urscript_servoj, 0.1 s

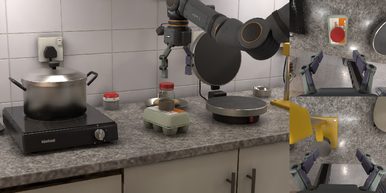R joints 50 0 55 0 -105 0, 641 -216 175, 0 0 -100, 0 -100 0, 106. L joints 36 35 73 30 -110 1, 546 462 198, 1 1 -100, 21 -98 -1, 89. Torso joints 833. Camera -771 1203 467, 88 -42 -22, -43 -90 0
servoj([0.8793, 0.0007, 0.9594, 0.0010, -1.8383, -0.0003]) # right
rq_move(0) # right
servoj([0.6272, 0.6113, 1.2694, 0.5158, -1.9268, 0.0231]) # left
rq_move(41) # left
set_torso([0.833])

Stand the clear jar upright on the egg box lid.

servoj([0.8790, 0.0004, 0.9598, 0.0002, -1.8372, -0.0003]) # right
servoj([0.5339, 0.6976, 1.4336, 0.6518, -1.9908, 0.1117]) # left
